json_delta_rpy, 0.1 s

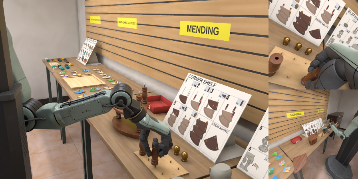R -20 -551 76, -1 0 -100, -2 -100 0, 21, tips 20 35 148, 31 75 150, 8 75 150, -13 49 77. Base. Camera -853 -311 576, 94 -18 -29, -19 -98 0

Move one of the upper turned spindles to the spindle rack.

{"arm": {"position": {"x": -0.1, "y": -0.9, "z": -0.8}, "grip": 0.15}}
